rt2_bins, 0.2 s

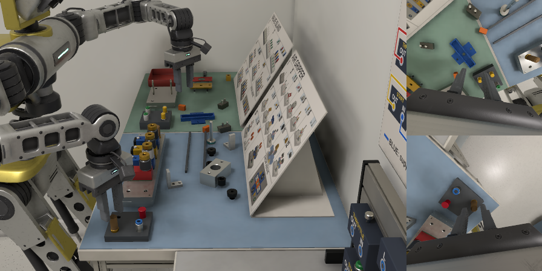R 301 -339 69, 0 0 -100, -52 -85 0, 29. L 390 240 127, 0 1 -100, -64 -77 0, 37. Base. Camera 583 -1149 676, -9 88 -46, 100 8 -3

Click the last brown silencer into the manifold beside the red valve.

0 128 129 112 128 128 128 188 128 128 128 128 128 128 170 128 128 128
